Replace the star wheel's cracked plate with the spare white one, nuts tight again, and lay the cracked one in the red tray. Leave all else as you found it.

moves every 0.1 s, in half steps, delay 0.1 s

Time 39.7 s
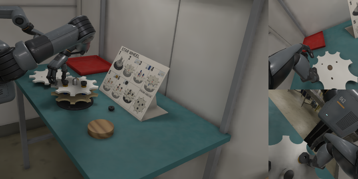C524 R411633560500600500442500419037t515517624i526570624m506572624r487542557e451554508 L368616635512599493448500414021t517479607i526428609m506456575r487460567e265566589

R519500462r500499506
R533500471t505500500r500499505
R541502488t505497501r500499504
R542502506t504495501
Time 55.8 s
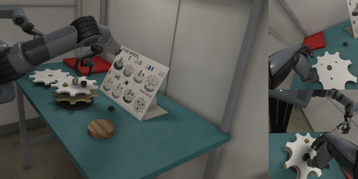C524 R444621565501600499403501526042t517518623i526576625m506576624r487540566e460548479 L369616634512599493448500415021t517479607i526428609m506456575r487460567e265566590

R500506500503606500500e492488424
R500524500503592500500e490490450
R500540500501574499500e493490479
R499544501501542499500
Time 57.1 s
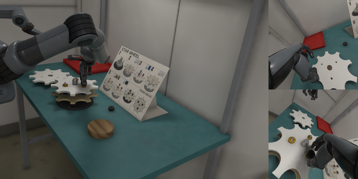C524 R444631566500600500476500597042t517518623i526576625m506576624r487540566e458544465 L368616634512599493448500415021t517479607i526428609m506456575r487460567e265566590

R500508497500494500500t500511500i499489500m500489500
R499510499500492500500t500511500i499488500m500488500
R500508500500492500500t500510500i500499500m500496500
R500508497500492500500t500503499i500498499m500499499
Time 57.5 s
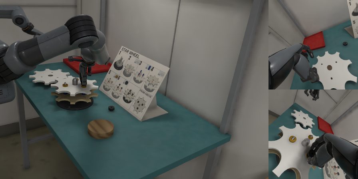C524 R444632565500600500473500596028t517524623i526569625m506569625r487540566e459546465 L368616634512599493448500415021t517479607i526428609m506456575r487460567e265566590

R501506496500492500500t501513496i500493497m500495497r500500498
R501506499499492501500t502521492i499487496m500489495r500500497
R500506500499486501500t502521493
R499504499500462500500t501523493i499486497m500488496r500500497
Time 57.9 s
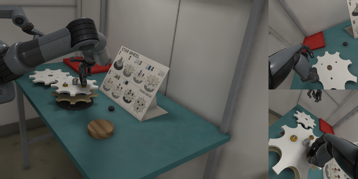C524 R444632565500600500467500594025t518527623i525568624m506568624r487540565e460548464 L368616634512599493448500415021t517479607i526428609m506456575r487460567e265566590

R500504497500434500500r500500497
R501504499499408501500r500500497
R501504499499392501500r500500497
R501504499500386503500
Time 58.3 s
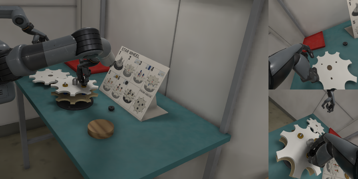C524 R444632565501600500429501571024t517527623i525567625m506568624r487540561e464557468 L368616634512599493448500415021t517479607i526428609m506456575r487460567e265566590

R501504499499386501500r500501497
R501504499499386501500e484518603
R500504500500386500500
R500504500499388499500t503523493r500501499
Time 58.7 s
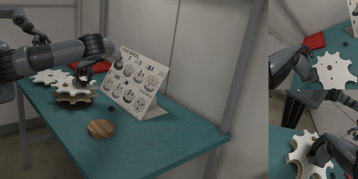C524 R444632565500600500400500493024t516527623i525567625m506568624r487541558e464564488 L368616634512599493448500414021t517479607i526428609m506456575r487460567e265566589

R500504500499390499500
R500502500497406500500
R500502500497430500500
R501504499500462500500
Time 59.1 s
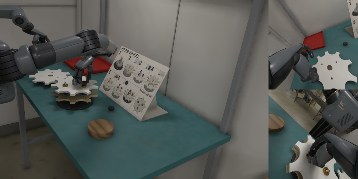C524 R445632566500600500434500425024t517527623i525566625m506568624r487542557e457565504 L368616634512599493448500415021t517479607i526428609m506456575r487460567e265566590

R500502497500486500500
hold
hold
hold
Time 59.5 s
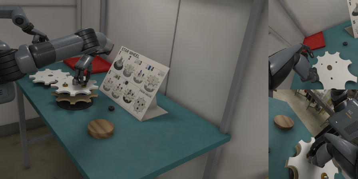C524 R444632565499600500448500415024t517526623i525566625m506567624r487542557e456564506 L368616634512599493448500415021t517479607i526428609m506456575r487460567e265566590

R490504493t502518495i499491498m500492498r500501500e499492499
R477504489t501506498i500497499m500497499
R466504486t500501500i500501500m500501500r500499500
R456504484t499502499i500504500m500504500r500499500
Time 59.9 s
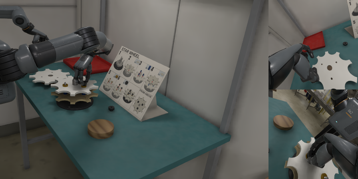C524 R444632565500600500448500415025t518524623i525565625m506566624r486542557e456563506 L369616635512599493448500415021t517479607i526428609m506456575r487460567e265566590

R455504477t498505500i500505501m500505501
R465502470t500508499i500504500m500504500
R488500462t502505499i501507500m500507500r500500502
R506500458t503499500i501508500m500508501r500499505
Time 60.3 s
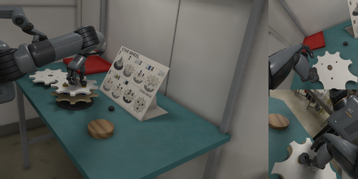C524 R436633562500600500448500415036t515516624i525568625m506569624r487542557e457562504 L368616635512599493448500414021t517479607i526428609m506456575r487460567e265566589

R521500465m500506501r500498506
R533500476t504496501r500499506 L503500500
R540502492t504494501r500500505
R541502507t504493501
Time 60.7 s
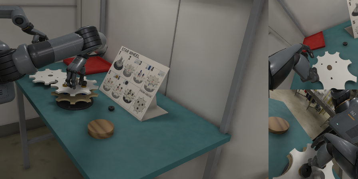C524 R437632555500600500448500414039t515521623i526576625m506577624r487540562e459560497 L368616634512599493448500415021t517479607i526428609m506456575r487460567e265566590

R530502524t502492500
R514502537t500492500r500500501 L499502501
R496500538t498497500
R480498534
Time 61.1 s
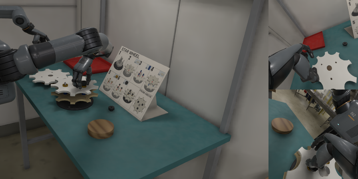C524 R445633558499600500448499415045t521516623i526577625m506577625r487540566e459562500 L369616634512599493448500415021t517479607i526428609m506456575r487460567e265566590

R467498524t495499500
R459500510t494502500
R459498493t494506500e496486499
R466498477t496508500
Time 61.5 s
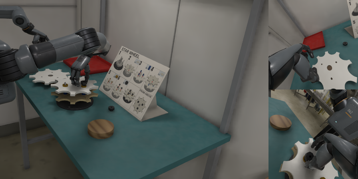C524 R440633563500600500447500415052t518508624i526577625m506577625r487540567e457563505 L369616634512599493448500415021t517479607i526428609m506456575r487460567e265566589

R483498463t499510499
R500498458t501510499 L503498497
R520498463t503509499
R534500472t505506500
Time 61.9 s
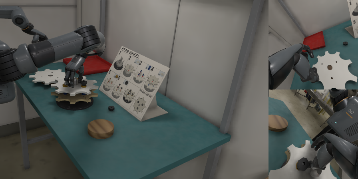C524 R435633558500600500448500414047t512514623i526577625m506577625r487540567e458560500 L368616635512599493448500414021t517479607i526428609m506456575r487460567e265566589

R542502489t506501501
R541502507t505497501
R528500523t503496501
R514500534t501494501 L499500501
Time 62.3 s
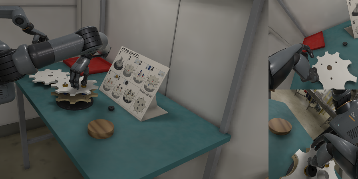C524 R442632554499600500448500415037t517523623i526577625m506577625r487540567e460561497 L369616634512599493448500415021t517479607i526428609m506456575r487460567e265566590

R494500537t499495500 L496500501
R479500535t497494500
R466500525t494494500
R455500514t493496500
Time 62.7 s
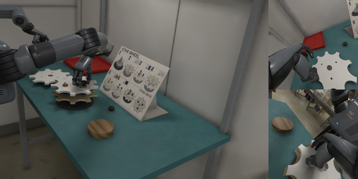C524 R444632560500600499447499415041t524519623i526577625m506577625r487540567e457563503 L369616634512599493448500415021t517479607i526428609m506456575r487460567e265566590

R455498494t492503500
R462496476t493507500
R482498462t496509500
R503500458t499509500 L504498496
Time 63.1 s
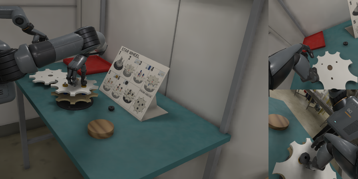C524 R437632562500600500448500415052t515509624i526577625m506577625r487540567e457562504 L368616635512599493448500414021t517479607i526428609m506456575r487460567e265566589

R521500465500500500500t502506500
R533500473t505505500 L503500500
R538500490t506501500e504494487
R541502507t506497500
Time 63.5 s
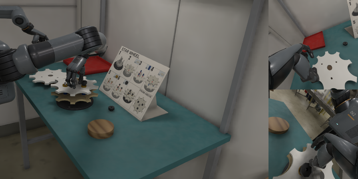C524 R437632555500600500448500414040t511521623i526577625m506577625r487540567e460561497 L368616634512599493448500414021t517479607i526428609m506456575r487460567e265566590

R531502523t505495501
R517502534t503492501
R497502542t500491501 L497500503
R480500537t498493500
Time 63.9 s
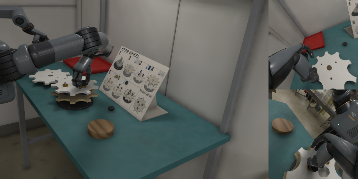C524 R445632556500600500448500415038t519522623i526577625m506577625r487540567e459561500 L369616634512599493448500415021t517479607i526428609m506456575r487460567e265566590

R466498525t495493500
R455500511t494496500
R455500494t493502500 L497500500
R463498477t494507500
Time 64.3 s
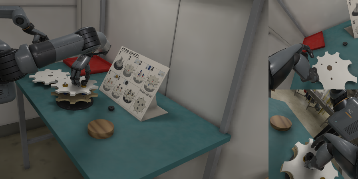C524 R440632563500600500447500415053t520508624i526577625m506577625r487540567e456562505 L369616634512599493448500415021t517479607i526428609m506456575r487460567e265566589

R482498465t496510500
R502498456t499511500 L503498497
R520498461t502510500
R536500471t505508500 L504500499
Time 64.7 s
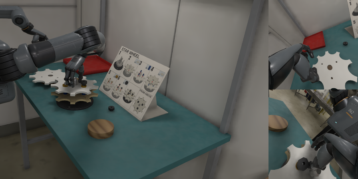C524 R435632557500600500448500414047t511513623i526577625m506577625r487540567e458561500 L368616634512599493448500414021t517479607i526428609m506456575r487460567e265566589

R542502489t506503500
R542502506t506499500
R530502524t504497500
R515500535t502495500e486504534 L499500501
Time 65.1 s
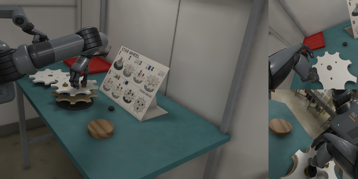C524 R443632554500600500448500415038t517523623i526577625m506577625r487540567e460561496 L369616634512599493448500415021t517479607i526428609m506456575r487460567e265566590

R495498541t499496500 L494500500
R481498541t497494501
R473496535t495494501
R470492527t493497500
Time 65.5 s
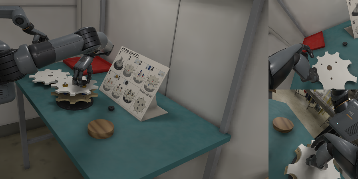C524 R444632562500600500447500415043t522517623i526577625m506577625r487540567e457562504 L369616634512599493448500415021t517479607i526428609m506456575r487460567e265566589

R479482515t495500500
R496474504t498502500
R517478497500502500500t501502500 L501498499
R531490495500510500500
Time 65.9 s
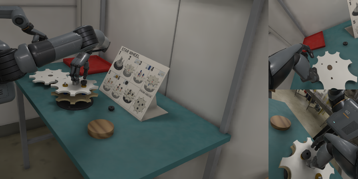C524 R440629566500600500448500415046t515514624i526577625m506577625r487540567e455562507 L368616634512599493448500414021t517479607i526428609m506456575r487460567e265566589

R523502497500534500500 L503500500
R508506500500560500500
R501502499501578499500
R499496496501592499500e529494435
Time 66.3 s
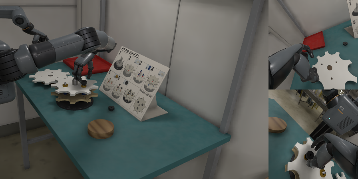C524 R444628566500600500434500425044t516516624i526577625m506577625r487540567e458563503 L368616634512599493448500415021t517479607i526428609m506456575r487460567e265566589

R499494496500598500500
R499496499500598500500
R497500500501596501500
R497502500501598501500e510480411
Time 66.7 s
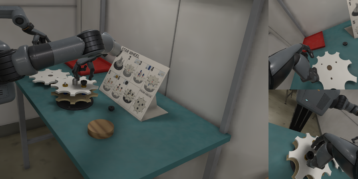C524 R444627565501600499400501493044t517516624i526577625m506577625r487540567e463561488 L369616634512599493448500415021t517479607i526428609m506456575r487460567e265566590

R499504499500598500500
R497506500501596499500
R497510500503580500500
R497510500503560500500
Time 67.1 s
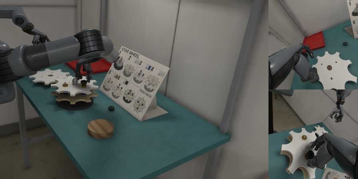C524 R444628565500600499421501562044t517516624i526577625m506577625r487540567e464557470 L369616634512599493448500415021t517479607i526428609m506456575r487460567e265566590

R500506500500532500500
R500502500500510500500 L499500501
hold
L500500500
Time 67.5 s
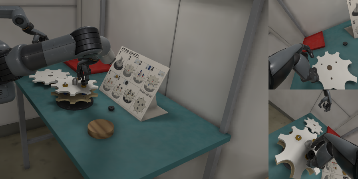C524 R444629565500600499442500581044t517516624i526577625m506577625r487540567e463554465 L368616634512599493448500415021t517479607i526428609m506456575r487460567e265566589

R500500500t500503500i500497500m500497500
R501506499500496500500t500509500i499491500m500492500 L501500499
R503512500500492500500t500512500i499488500m500488500
R503512500500492500500t500512500i499488500m500488500
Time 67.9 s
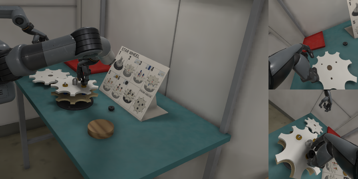C524 R444630565500600500440500580034t516521624i526571625m506572625r487540567e463555465 L368616634512599493448500415021t517479607i526428609m506456575r487460567e265566590

R501508499500492500500t500504500i500499500m500498500
R503508497500492500500t501508497i500495498m500497498r500500499
R503508497500492500500t502519494i499491497m500493496r500500497
R501506499500492500500t503526491i499486496m500488495
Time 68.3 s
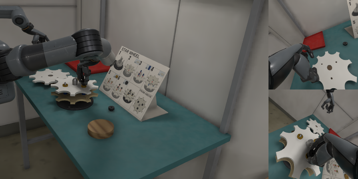C524 R444631566500600500436500577027t517525624i525568625m506568625r487540566e464556466 L368616634512599493448500415021t517479607i526428609m506456575r487460567e265566590

R501504499500492500500t502524492r500500497
R501502499500492500500r500500497
R501500499500486500500i499486496r500500497
R501498499499460499500r500500497
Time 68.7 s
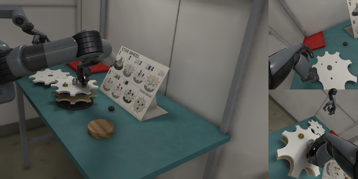C524 R444631565500600501432500573024t517527623i525568625m506568624r487540563e464557467 L368616634512599493448500415021t517479607i526428609m506456575r487460567e265566590

R501496499499432499500
R501496499499408501500r500501497e501520575
R501496499499392501500
R501496499500386500500
